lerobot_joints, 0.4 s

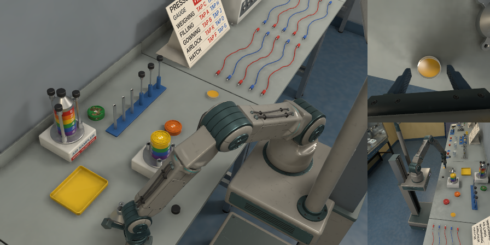R joints -71 57 -11 92 17 32 29, 312 493 38, 1 0 -100, 36 -93 0, 74. Torso joints 614. Base. Camera -51 996 1249, 32 -63 -71, -85 -52 8
{"j1.pos": -70.6, "j2.pos": 57.3, "j3.pos": -10.8, "j4.pos": 92.0, "j5.pos": 16.6, "j6.pos": 32.0, "j7.pos": 29.3, "grip.pos": 67, "t1.pos": 614.2, "forward.pos": 0.0, "left.pos": 0.0, "turn_left.pos": 0.0}

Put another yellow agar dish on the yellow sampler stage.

{"j1.pos": -70.5, "j2.pos": 58.3, "j3.pos": -10.6, "j4.pos": 91.8, "j5.pos": 16.7, "j6.pos": 31.4, "j7.pos": 29.3, "grip.pos": 61, "t1.pos": 614.2, "forward.pos": 0.0, "left.pos": 0.0, "turn_left.pos": 0.0}
